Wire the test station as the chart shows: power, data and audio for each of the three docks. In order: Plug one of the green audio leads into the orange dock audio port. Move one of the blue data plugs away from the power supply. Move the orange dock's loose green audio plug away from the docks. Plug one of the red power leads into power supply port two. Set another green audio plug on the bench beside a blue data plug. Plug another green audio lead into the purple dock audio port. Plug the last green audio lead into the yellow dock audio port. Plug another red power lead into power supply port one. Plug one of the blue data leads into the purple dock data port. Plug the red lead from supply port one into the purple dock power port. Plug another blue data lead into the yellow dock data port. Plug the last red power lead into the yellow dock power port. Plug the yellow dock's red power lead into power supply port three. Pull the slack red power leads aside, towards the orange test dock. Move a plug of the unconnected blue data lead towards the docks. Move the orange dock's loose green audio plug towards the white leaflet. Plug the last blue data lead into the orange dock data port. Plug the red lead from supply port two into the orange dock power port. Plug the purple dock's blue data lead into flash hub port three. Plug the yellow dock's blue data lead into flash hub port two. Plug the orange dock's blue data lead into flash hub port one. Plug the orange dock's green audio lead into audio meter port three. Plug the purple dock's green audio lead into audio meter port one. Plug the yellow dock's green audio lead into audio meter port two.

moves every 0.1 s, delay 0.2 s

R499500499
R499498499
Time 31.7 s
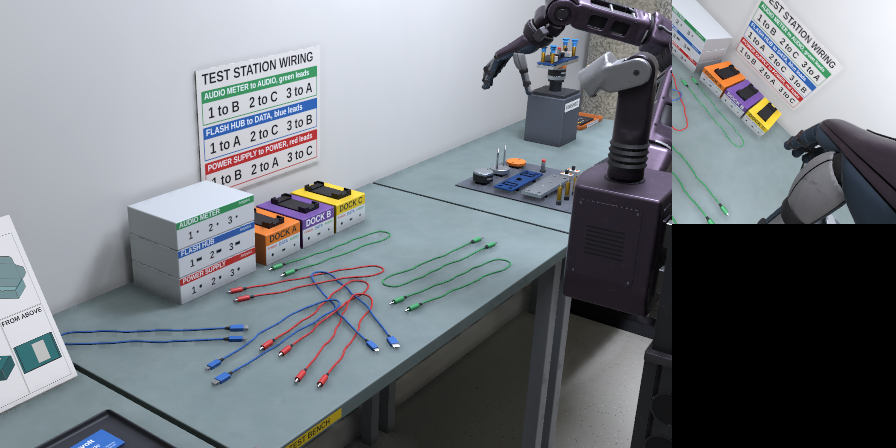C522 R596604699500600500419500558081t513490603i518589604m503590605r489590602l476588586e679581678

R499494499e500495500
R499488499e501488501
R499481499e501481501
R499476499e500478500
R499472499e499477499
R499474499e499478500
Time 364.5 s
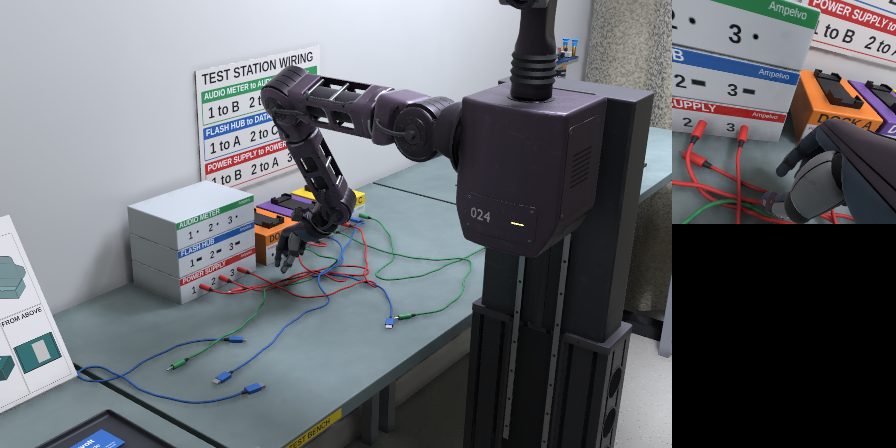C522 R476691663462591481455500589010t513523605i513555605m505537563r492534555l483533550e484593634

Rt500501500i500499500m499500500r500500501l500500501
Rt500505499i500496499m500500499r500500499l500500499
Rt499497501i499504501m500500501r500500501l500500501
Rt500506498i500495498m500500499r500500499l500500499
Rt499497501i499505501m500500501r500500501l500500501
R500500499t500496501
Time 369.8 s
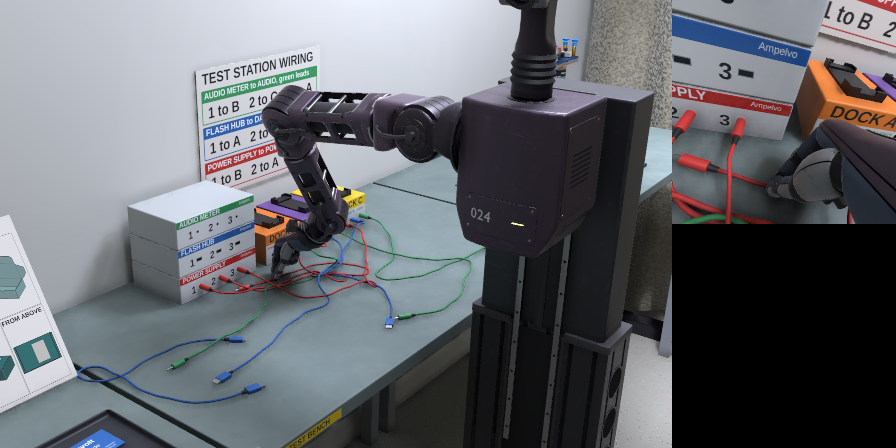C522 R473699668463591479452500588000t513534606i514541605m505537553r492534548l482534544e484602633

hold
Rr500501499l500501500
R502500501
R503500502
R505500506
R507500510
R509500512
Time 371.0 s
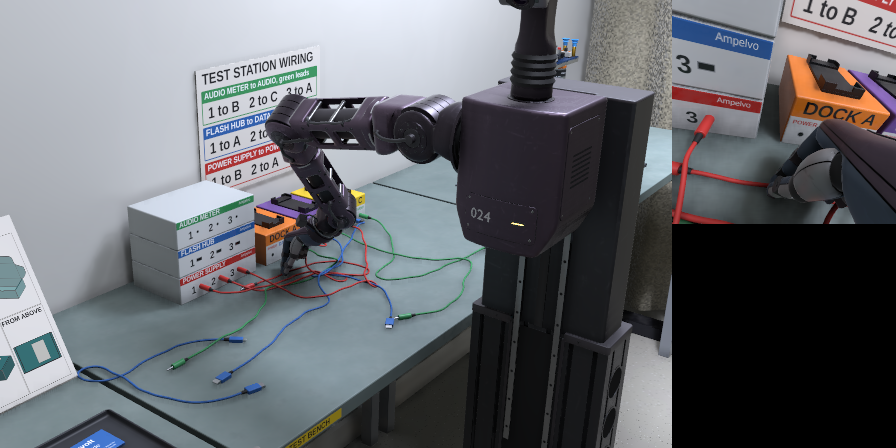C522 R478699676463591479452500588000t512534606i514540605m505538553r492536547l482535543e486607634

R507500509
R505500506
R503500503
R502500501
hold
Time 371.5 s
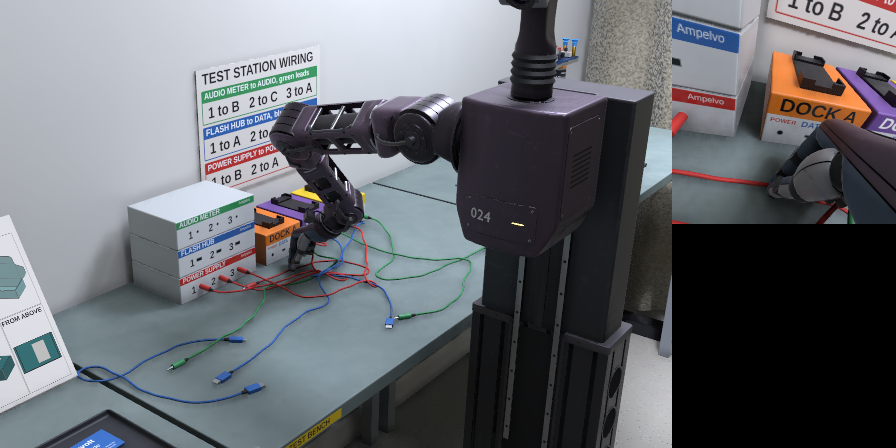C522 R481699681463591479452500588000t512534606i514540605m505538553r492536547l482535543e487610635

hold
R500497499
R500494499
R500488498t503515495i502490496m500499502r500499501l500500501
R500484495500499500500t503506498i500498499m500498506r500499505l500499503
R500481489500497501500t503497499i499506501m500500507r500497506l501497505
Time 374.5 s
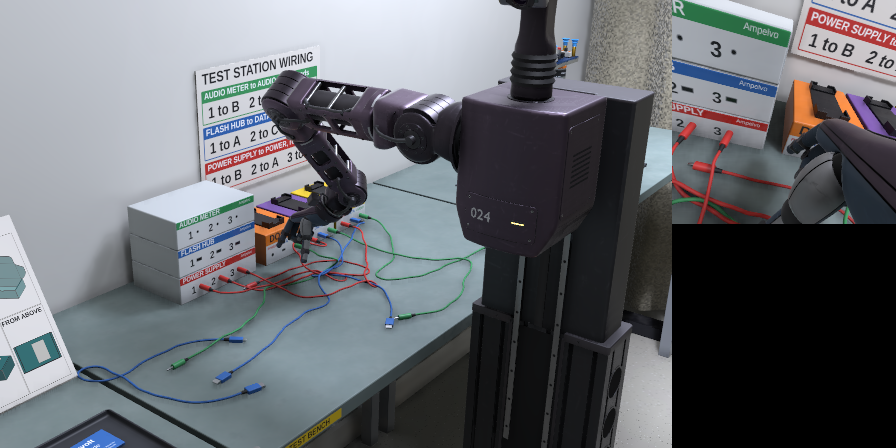C522 R481686670465591476443500582059t512490603i512587605m505536563r492534555l482533550e484596634

R493512504t500510491i500489488
R494512504t500511486i500489486m500500501
R495509503t501510489i501491491
R497506501t500510493i501490496
R499502500t501511498i501490499
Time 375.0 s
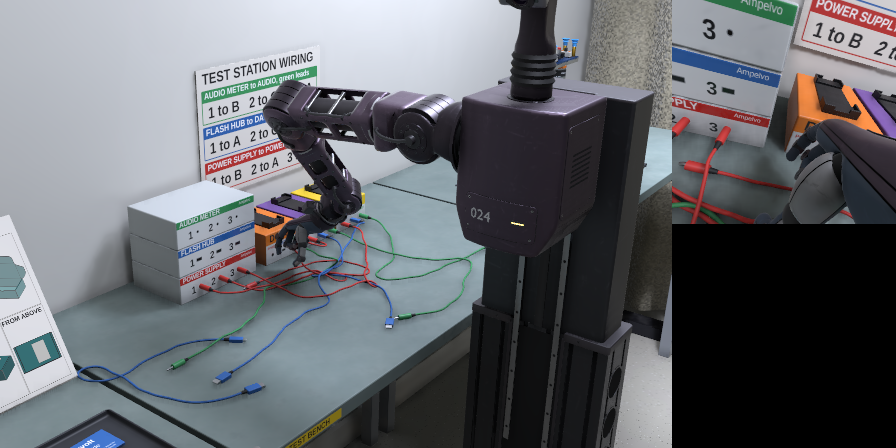C522 R478692672465590476443500582035t513506597i512571595m505536562r492534555l482533550e485601634

R500500499t501513499i501488500
Ri500495500
Ri501495500
Rt500503500i500497500
Rt500494500i501496499m500500499
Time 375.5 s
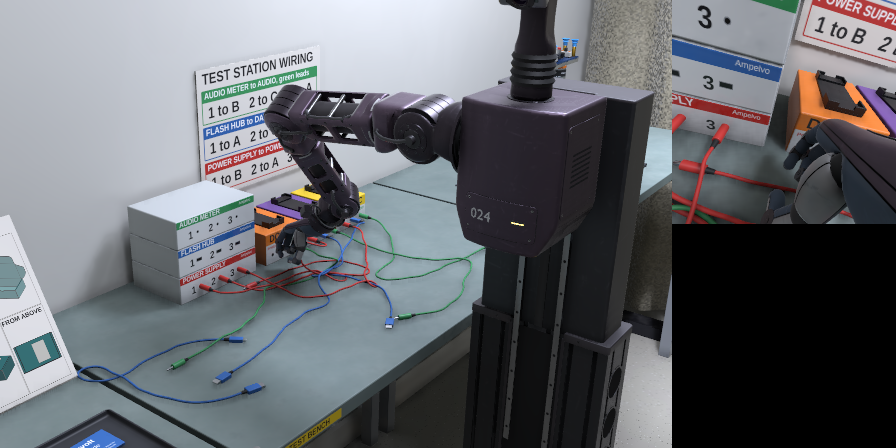C522 R478694673465591476443500582011t514522591i514556592m505536563r492534555l482533550e485602634

Rt500494500i500498500
Rt500498500
Rt500505499i500496499m500500499r500500499l500500499
Rt500505500i500501500m500500501r499500500l501500500
Rt500501500i500499500m500500501r499500500l501500500
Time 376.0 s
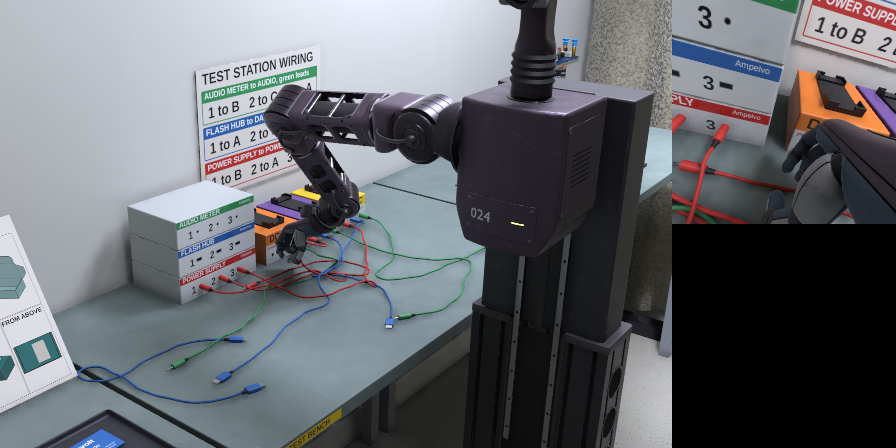C522 R478694673465591476443500582012t514520591i515553592m505536562r492534555l482533550e485602634

Rt500501500i499502500r500500501l500500501
Ri500501500
R497502498
R493505498
R489510496
R485515495
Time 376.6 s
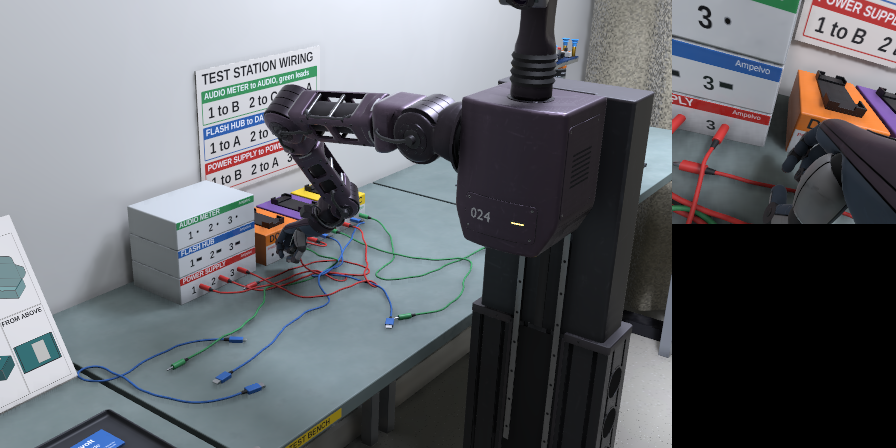C522 R477694673465591476443499582007t514525590i515553591m505536563r492534556l482533551e485602634

R487517496
R492516497
R497512498
R499508498
R500503499
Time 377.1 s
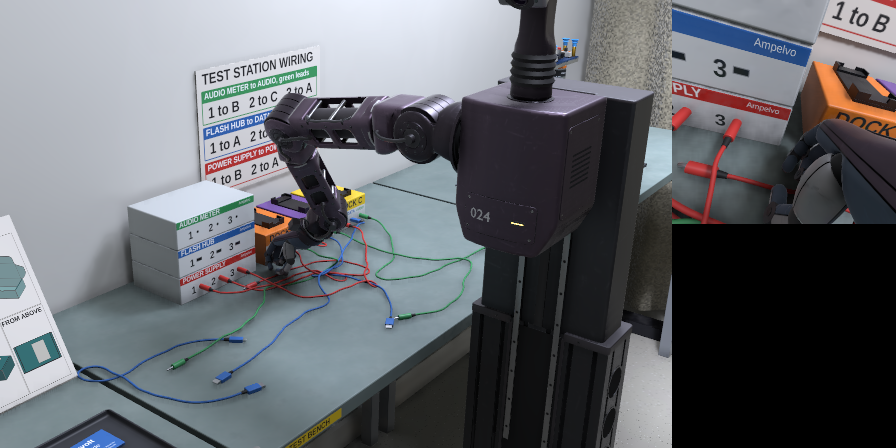C522 R471701672465591476443500582007t514525590i515553591m505536563r492534556l482533551e486607634

hold
Rt500500501
R500500499500500499500
hold
Rt500500501
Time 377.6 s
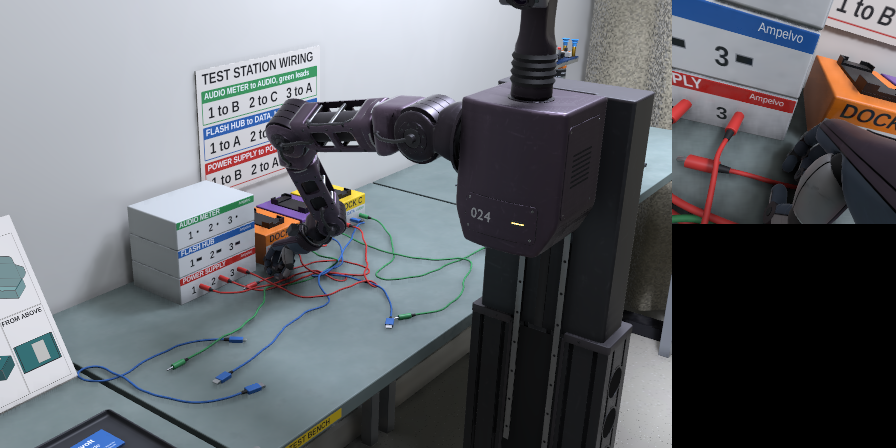C522 R471703672465591476443500582007t514525590i515553591m505536563r492534556l482533551e486609634

Rt500504500i500495500
hold
hold
Ri501495500
Rt500502500
Rt500503500i501495500
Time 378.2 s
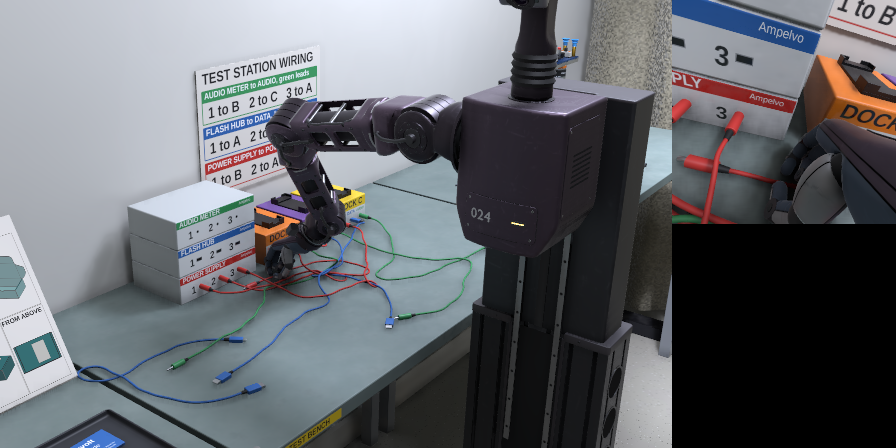C522 R471703672466591476443500582002t515528590i515550591m505536563r492534556l482533551e486608634

Rt499503500i500495500
Rt499504500
Ri500496499
R500501499t500504500i501495498
R500501499t500505500
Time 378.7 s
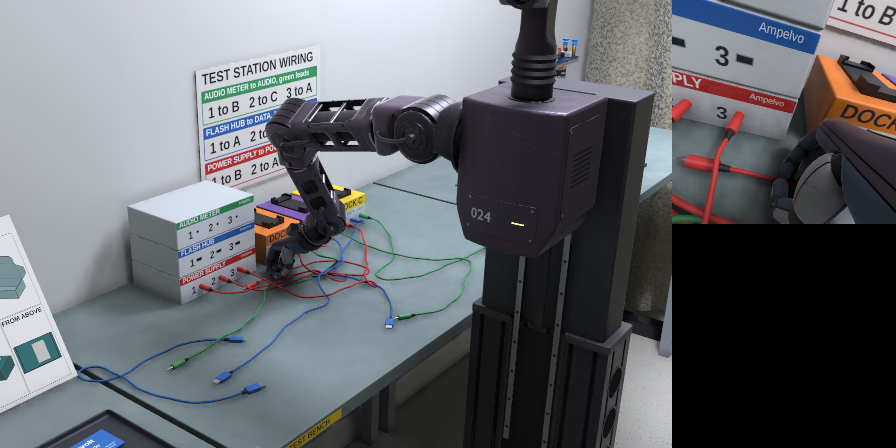C522 R471703672466591476443500582000t515530591i516543592m505536563r492534556l482533551e486608634

Rt500502499i501498498l500500499
R500500499t500506497i501494496m500500498r500500498l500500498
Rt501510494i502490493m500500497l501500498
Rt501511494i502489492r500500497l501500498
Rm500500497l501500498
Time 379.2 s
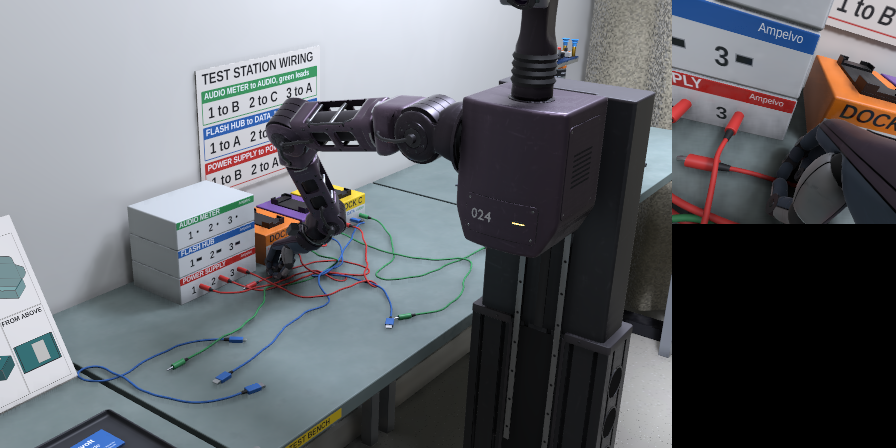C522 R471703672466591476443500582000t515531591i516543592m505536562r492534556l482533550e486608634

Rm500500497r500500498
Rr500500498l500500498
Rm500500497r500500498l500500498
Rr500500498
R501499499m500500497r500500498l500501498
R502498501500501500500r500500498
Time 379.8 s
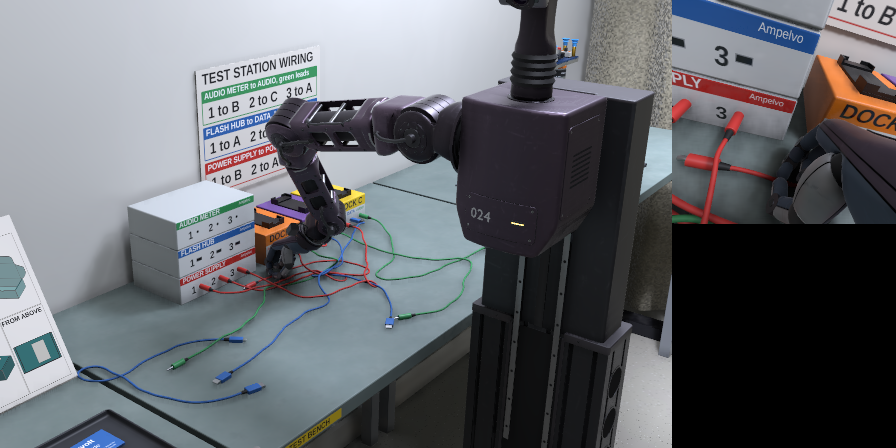C522 R471703672466591476443500582000t515531591i516543592m506537556r492534551l482533546e486608634

R505498504500502500500i502490493m500501498r500501498l500501498
R508497507500504500500t500507496i501493495r500501498
R511497510500506500500t500505497i501494496m500501499l500501499
R513498512500508500500r500501499
R515499513500508500500
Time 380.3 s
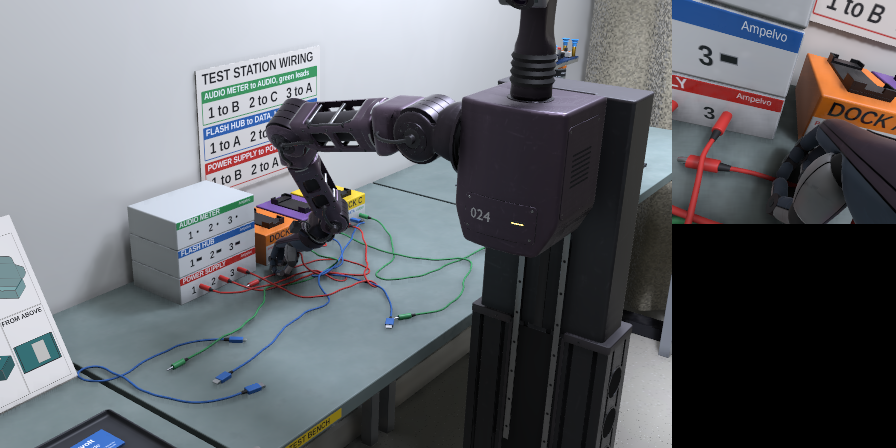C522 R473703674465591477445500584000t515531591i516543592m506537553r492534548l482534544e486608634

R514499513500507500500r499501500
R511499510501506500500
R507499506501505500500
R504499502
R502499500
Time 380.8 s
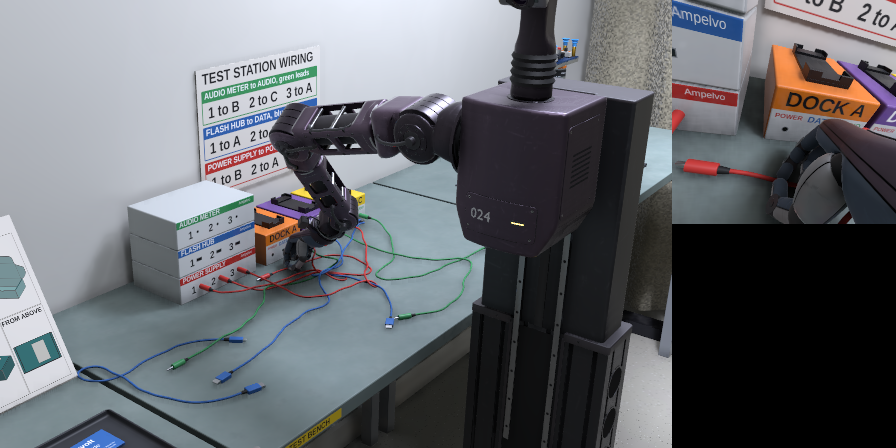C522 R480702681462591482457500590000t515531591i516543592m506538553r491535548l482535543e487611635

Rm500500501
hold
hold
R501499498
R502500498
R503500497
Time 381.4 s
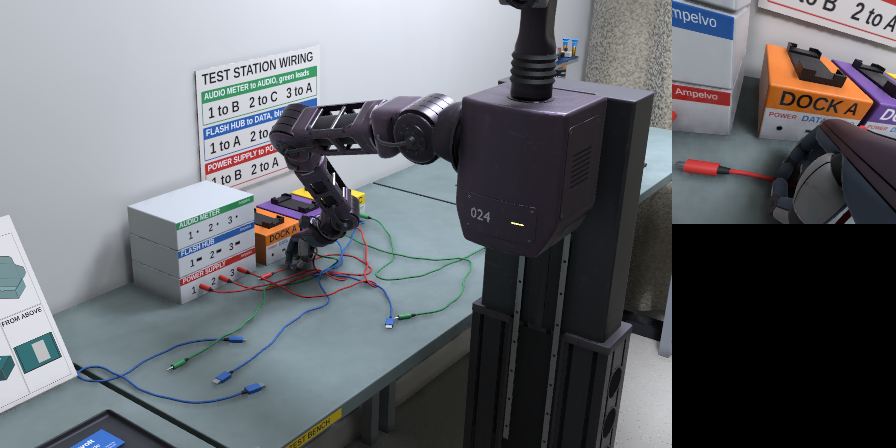C522 R480702681462591483458500591000t515531591i516543592m506538554r491535548l482535543e488611635

R504501496
R504500496
R503500496
hold
hold
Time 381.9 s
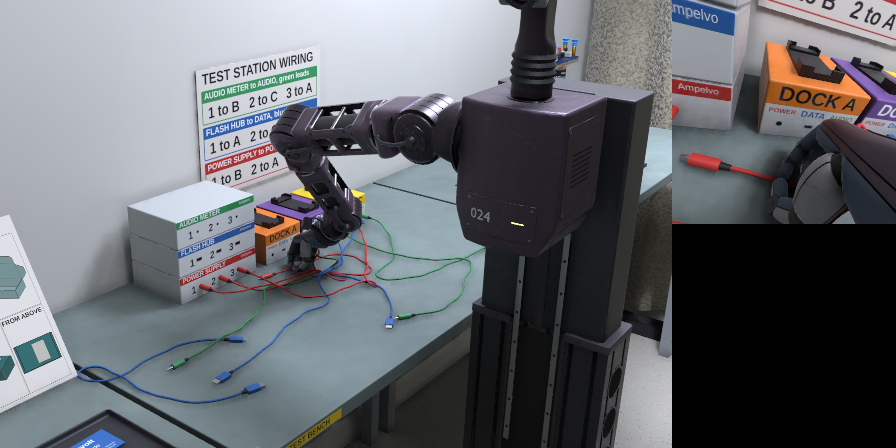C522 R482703680462591483458500591000t515531591i516543592m506538554r491535548l482535543e488611635

hold
Rt500505498i501495497
Rt500501498i500500498m500500502r500500501l501499502
Rt499496499i499508499m500499505r500499503l500499503
Rt499492500i498512500m500499507r501499506l500499504
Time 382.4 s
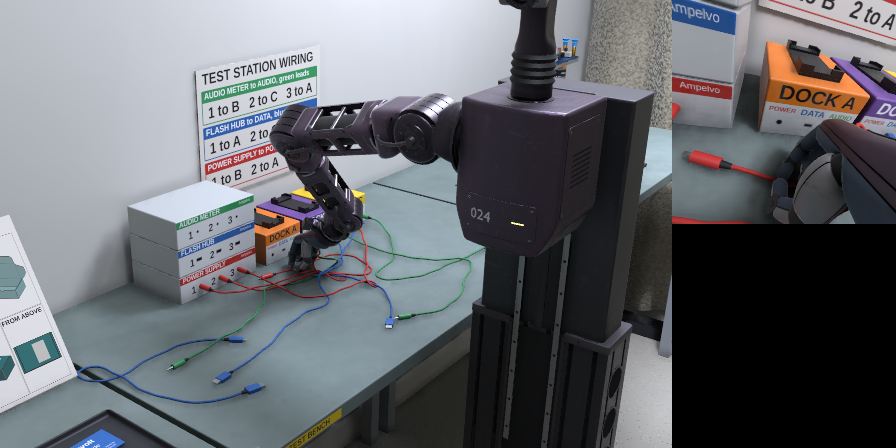C522 R482703680462591482458500591000t515531591i516543592m506538554r491535548l482535543e488611635

Ri498512501l500499503
Rm500500504r500499504l500499503
Ri500502500r500500502l500500503
Rr500500502l501500504
Rr500500501l501500504
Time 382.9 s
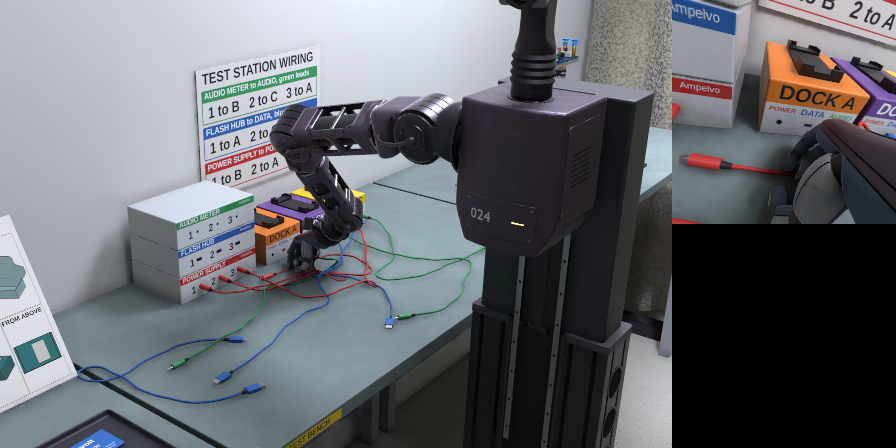C522 R482703680462591482458500591010t514524590i514556592m506537561r492534554l482533548e488611635

hold
hold
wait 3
R500497499l500499500
R501494498t500498500i500501500l500499499
R502490497
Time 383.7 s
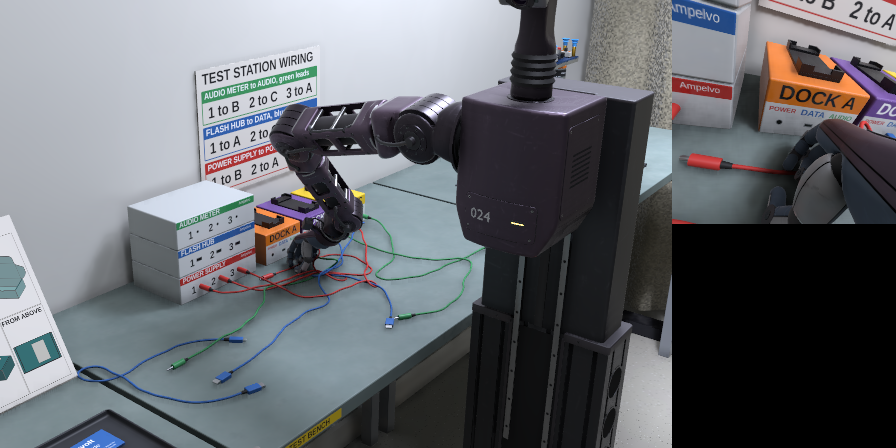C522 R482703680462591483458500591011t514523590i515556592m506537562r492534556l482533552e488611635

R503485496i500502500
R505479495l500500499
R507475493
R508474493l500500499
R509474493
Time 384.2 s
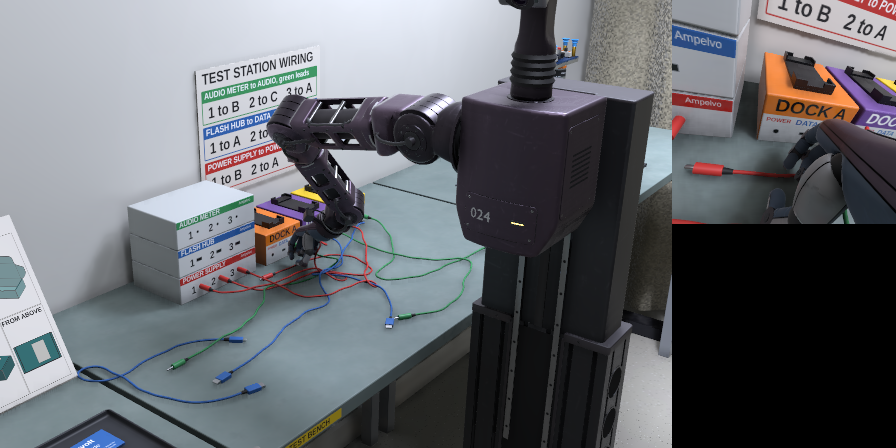C522 R483697679462591483458500591013t514521590i515558592m506537562r492534556l482532551e486606635

R507480494l500501499
R505486495
hold
hold
R500499498
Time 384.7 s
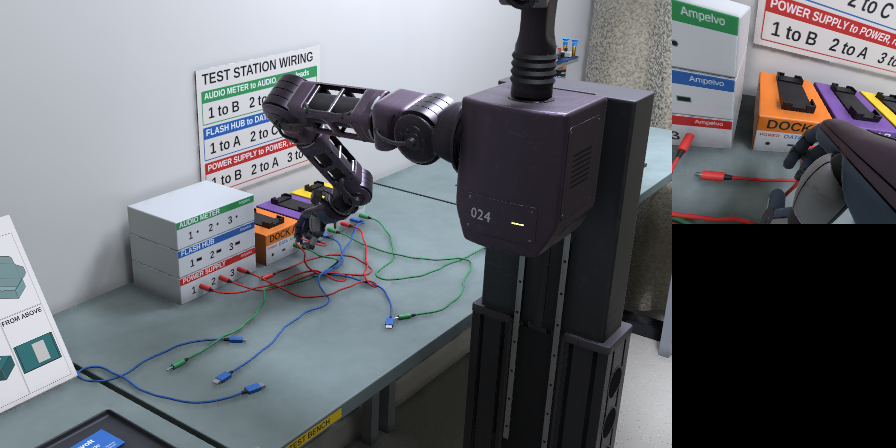C522 R487686676462591483458500591013t514521590i515558592m506537562r492534556l482533550e485597634

hold
hold
B502501500
R500500499 B508502500
B517504500
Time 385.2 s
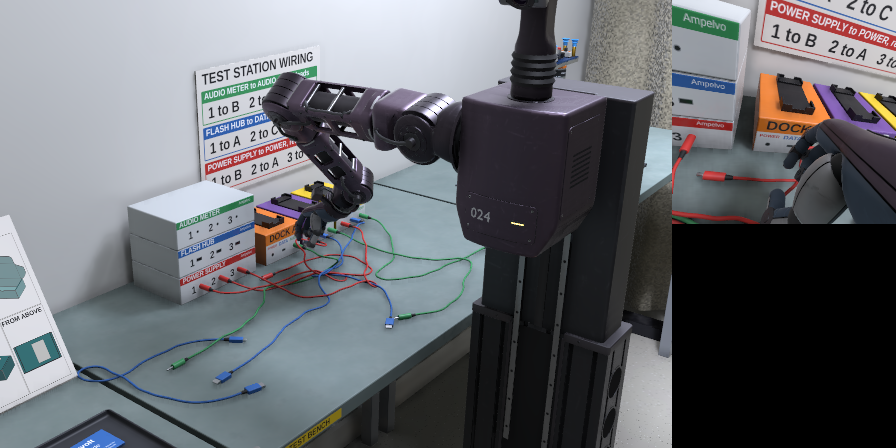C522 R487685676462591482458500591013t514521590i515558592m506537562r492534556l482533550e485596634

R499499497500500500500 B526507500
B535510500
B542512500
B548514500
B554515500
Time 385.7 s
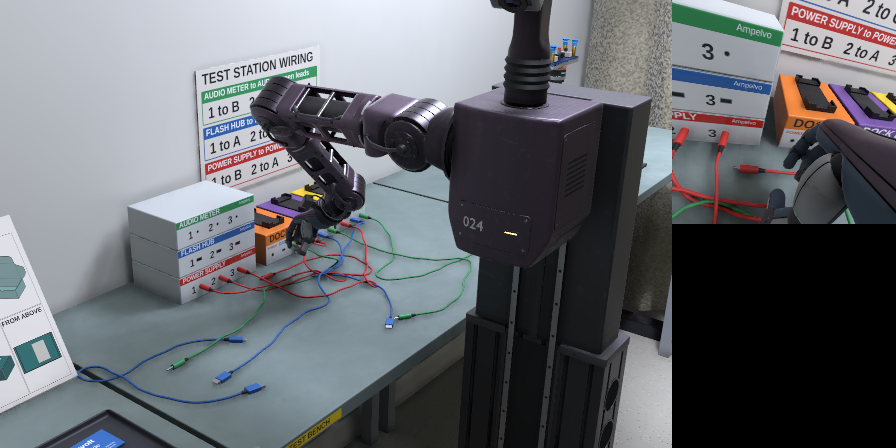C522 R481685664462591482458500591013t514521590i515558592m506537562r492534556l482533550e480596624

B559517499
B563518499
B565518500
B567519500
B566519500
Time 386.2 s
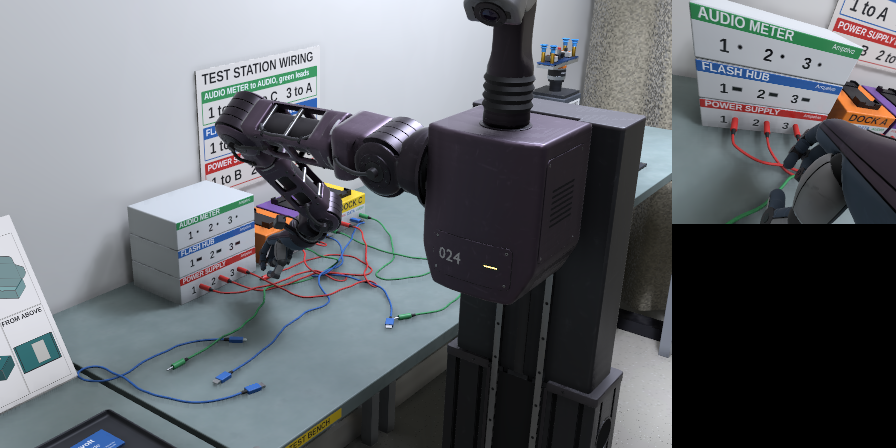C522 R469685634462591482458500591013t514521590i515558592m506537562r492534556l482533550e468596595

B565518500
B561517500
B558517499
B554515499
B548513500
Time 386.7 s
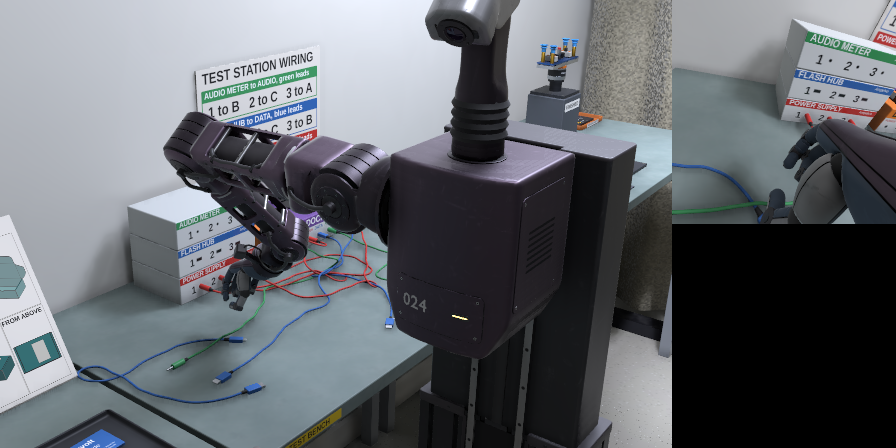C522 R454685600462591482458500591013t514521590i515558592m506537562r492534556l482533550e453597561

B541511500
B534510500
B525507500
B516505500
B507502500
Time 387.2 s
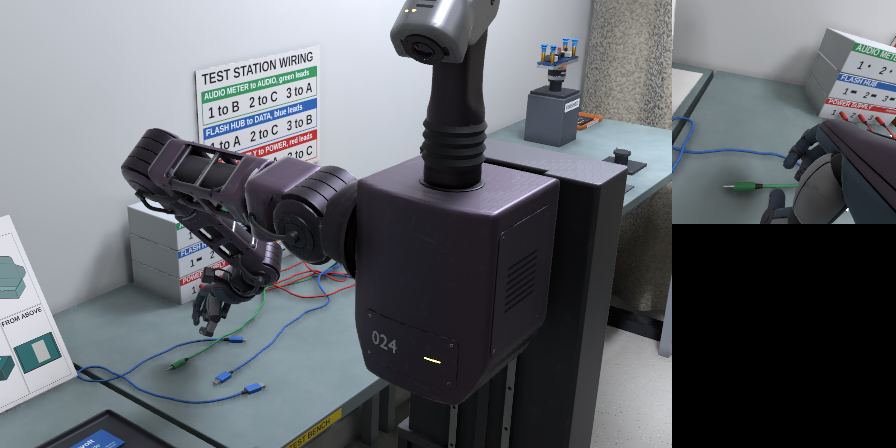C522 R444685578462591483458500591013t514521590i515558592m506537562r492534556l482533550e443597538

hold
hold
hold
hold
R500499497
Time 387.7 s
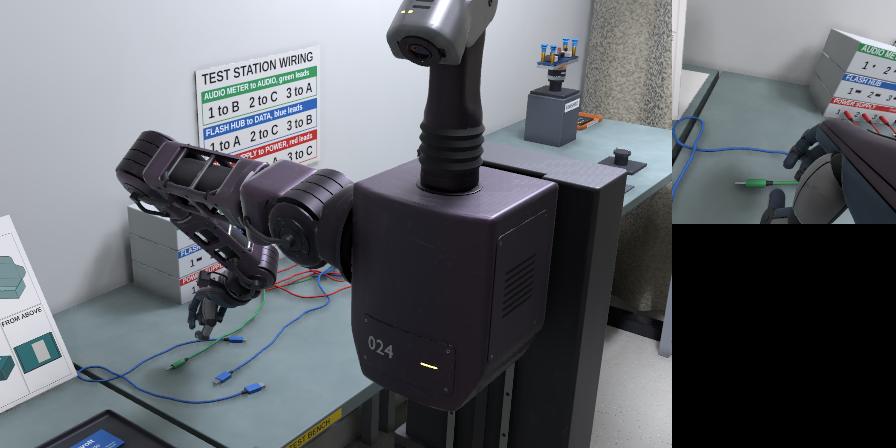C522 R444685576462591482458500591013t514521590i515558592m506537562r492534556l482533550e441597534

hold
hold
R502499501501501499500i500499500
R505499503501503498500t500501500i500499499
R509499506502505496500i500499500
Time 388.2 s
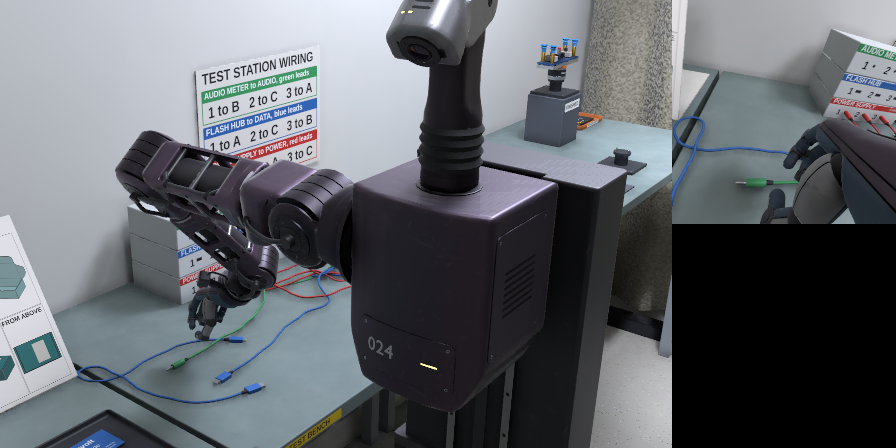C522 R444685576462591482459500591013t514521590i515558592m506537562r492534556l482533550e441597534

R512499510502507494500i500499500
R516499514503509492500t500503499i500496499m500500499r500500499
R519499517504511490500t500501500i500499500m499500500r499500500
R521499518503513489500r500500501
R521498520503514488500m500500501r500500501
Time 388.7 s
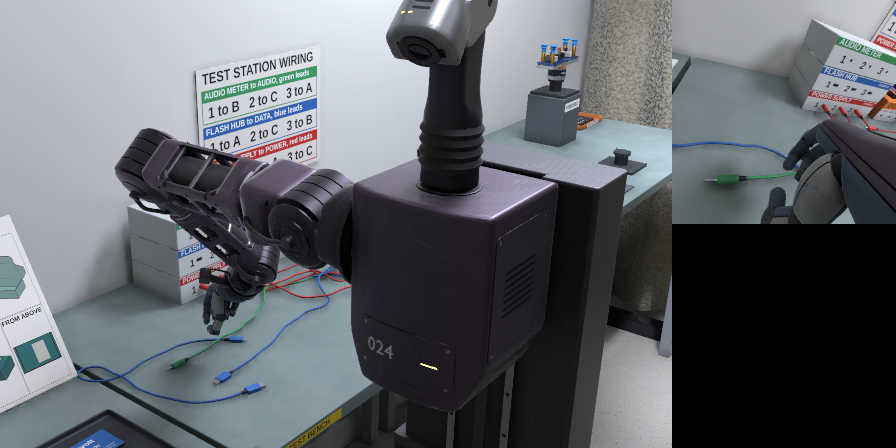C522 R450685582470595490470500595010t514523590i515555591m506537562r492534555l482533550e441596534

R522498521503514488500t500499500i500501500
R522499521502513488500
R520502519501512489500
R518505517501511490500
R515509513501509491500
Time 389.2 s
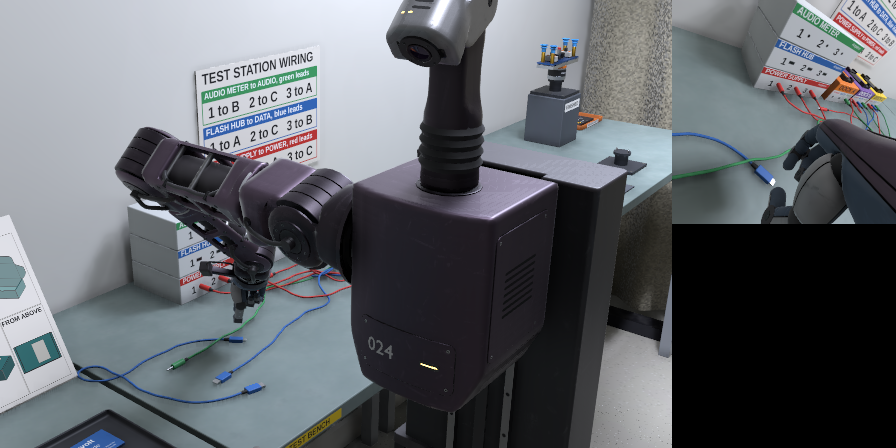C522 R461685593488599498493501600011t514523590i515556592m505537563r492534556l482533550e441595534

R511513510501507493500
R507516505501504496500
R503516502500502498500
R501513500
R500509499
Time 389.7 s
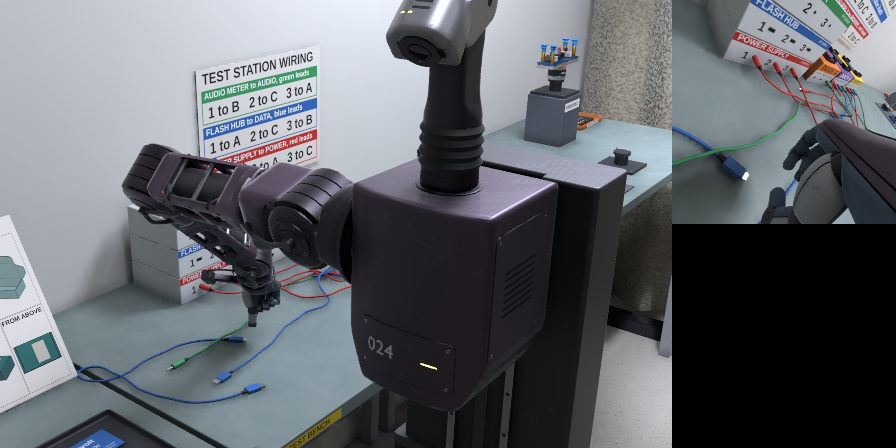C522 R468691599500600500505500600011t514523590i515556591m505537563r492534556l482533550e443601535

hold
R500501498
hold
hold
hold
hold
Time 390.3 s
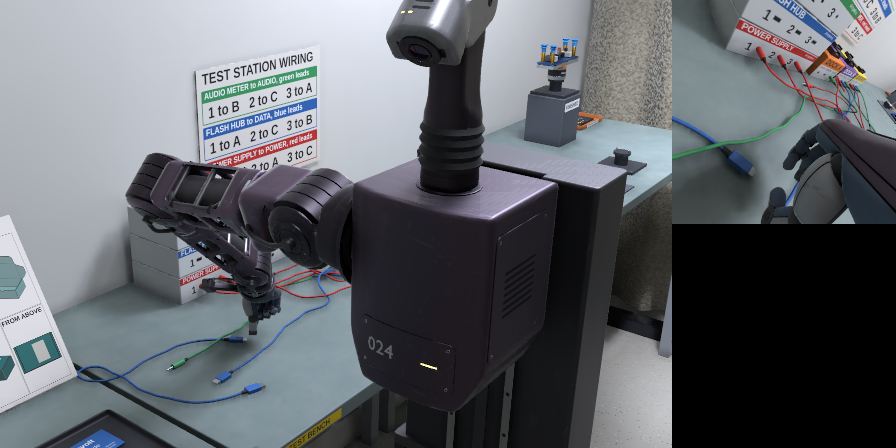C522 R468695599500600500506500600011t514523590i515556591m505537563r492534556l482533550e444605535

hold
R501498498
hold
hold
R500499499
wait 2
R496501499
R490502500
R483505502501498500500
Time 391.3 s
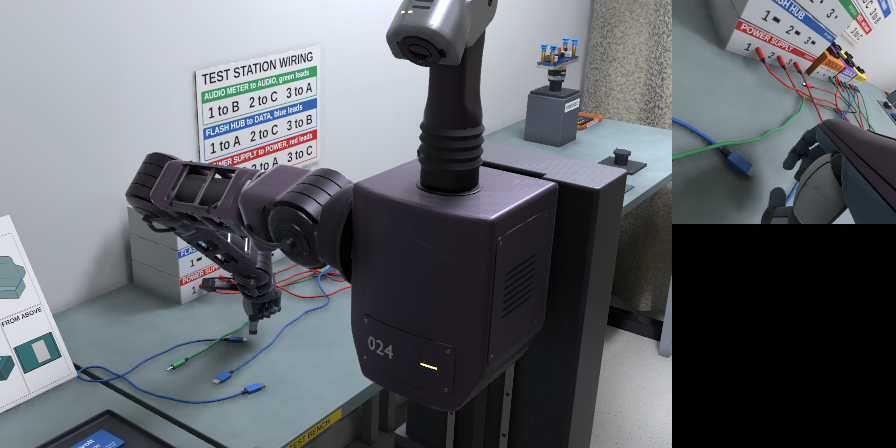C522 R468695599500600500506500600011t514523590i515556591m505537563r492534556l482533550e444605535

R478506503
R479509503500498500500
R483510502500498500500
R490511500
R496511499
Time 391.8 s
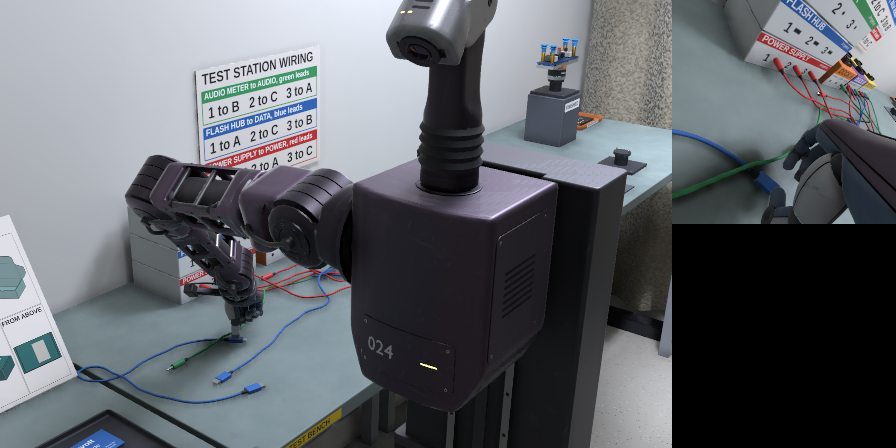C522 R459699601500600500503500600011t514523590i515556591m505537563r492534556l482533550e443606535

R500510498
R500506499
R500503498
R500502498
hold
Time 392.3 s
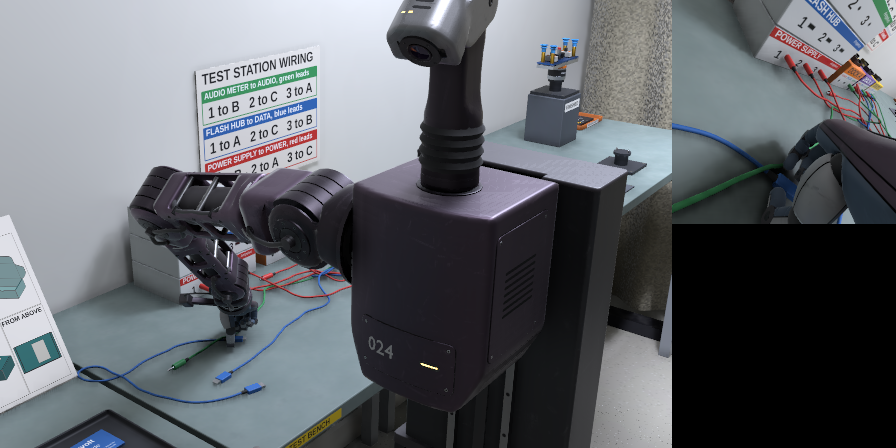C522 R457703602500600500502500600011t514523590i515556590m505537563r492534556l482533550e445610535

Ri499501502
hold
Rt500505500i500497501
Ri500496501
R500501497
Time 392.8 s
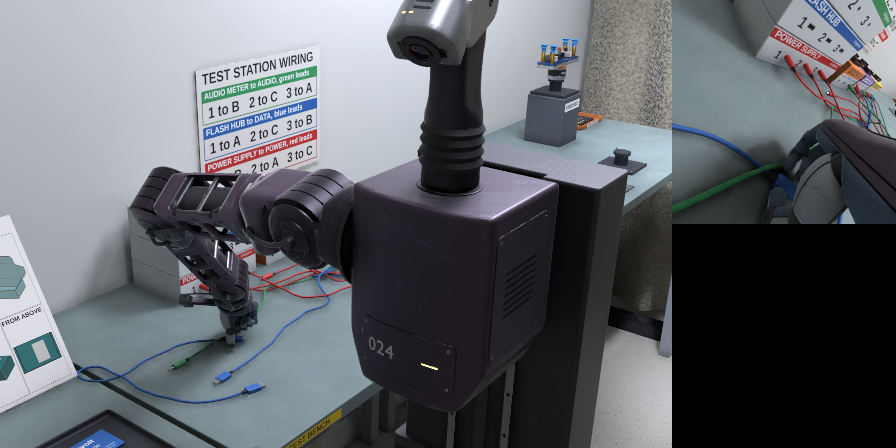C522 R457703602500600501502499600011t514523590i515555591m505537563r492534556l482533550e445610535

Ri500501501
Rt500498500i500499500r500500499
R500501497t501501499i501496499m500500498r500500498l500500499
Rt501502498i501494498m500500497r500500497l500500498
Rt501503498l501500498
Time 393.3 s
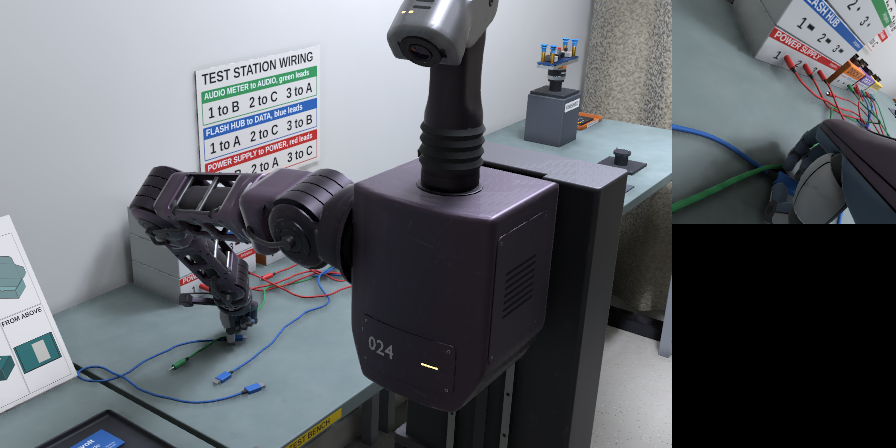C522 R457703602500600501502499600007t514526590i515555591m505537563r492534555l482533550e445610535

R500500496t500503499m500500497r500500498l501500498
Rm500500497r500500498l501501498
R500500497r500500498l500500498
Ri500496499m500500497r500500498l500500498
Rt500502499r500500498l500500498
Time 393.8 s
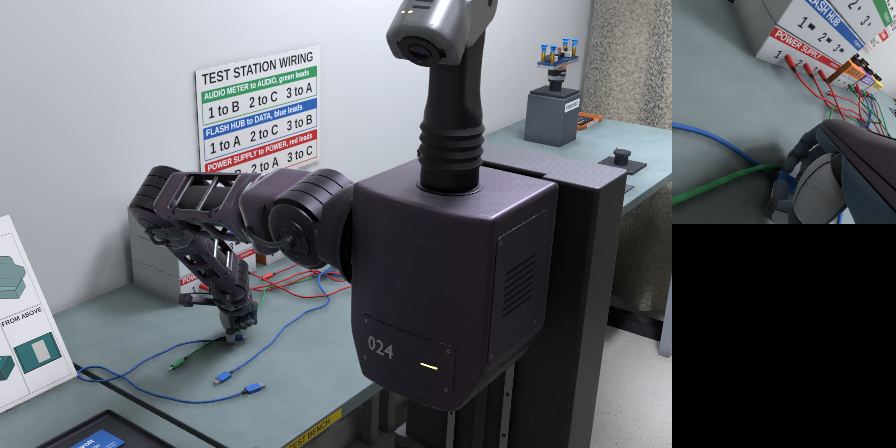C522 R457703602500600500502500600002t515529589i515551590m506537558r492534552l483534546e445610535

Rm500500497r500500498
Ri501496499r500500498l500501498
R500501498m500501498r500501498
hold
Rt500503500m500501499l500501499
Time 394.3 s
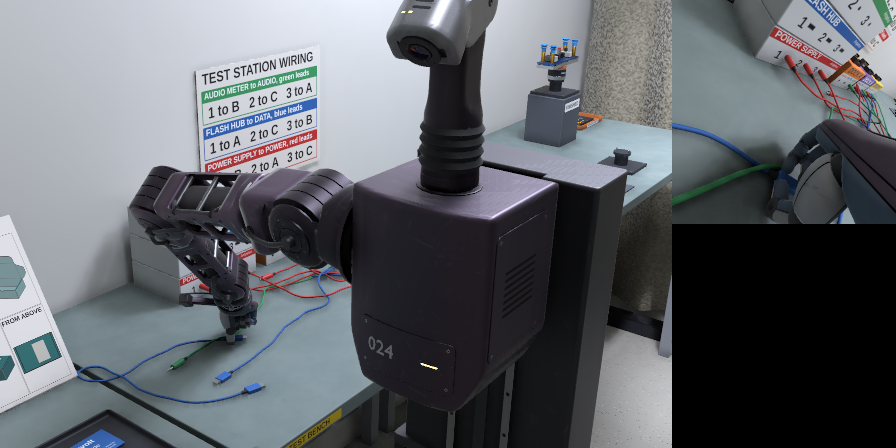C522 R457703602500600500502500600002t515529589i515551591m506537554r492533549l482534544e445610535

Ri500496499r500501499
hold
Ri501495499
Rt501504499r499501500
R500499497t501506497i501492497
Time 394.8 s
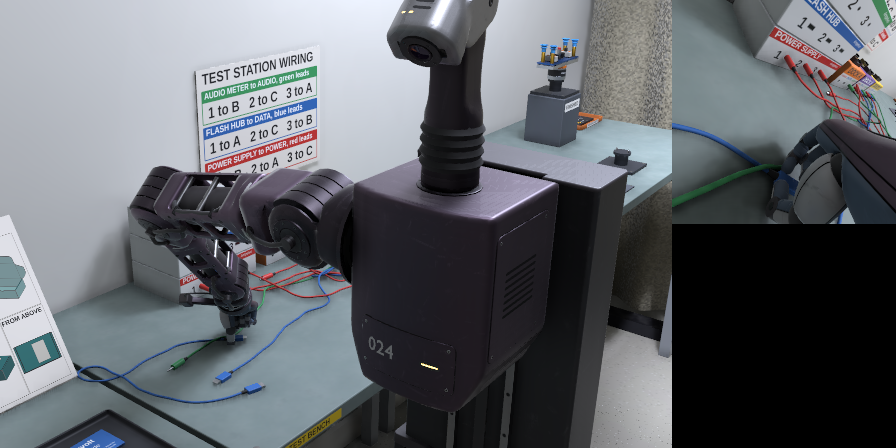C522 R457703602500600500502500600002t514529589i515551591m506538553r492535547l482535543e445610535

R500497497t501507497
R500491498
R500482498t501507497i502491496
R500474498t501508497
R501470498
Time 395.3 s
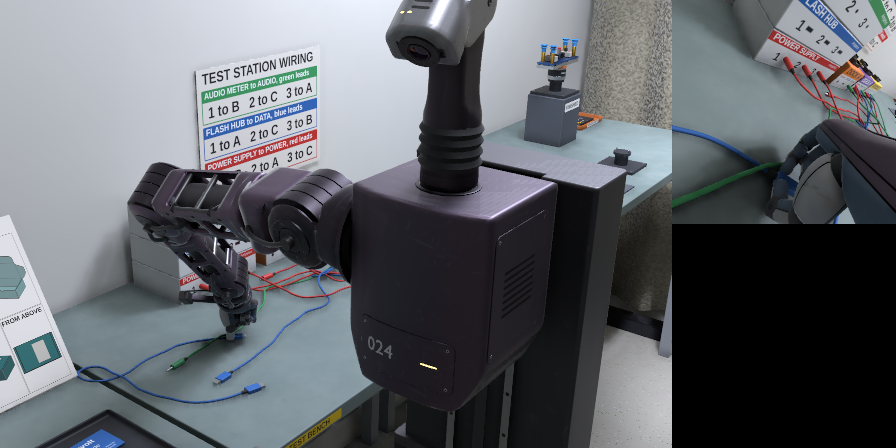C522 R457701601500600500502500600002t515529590i515550592m506538553r491536547l482535543e444608535

R501473498
R500481498
R500489498
hold
hold
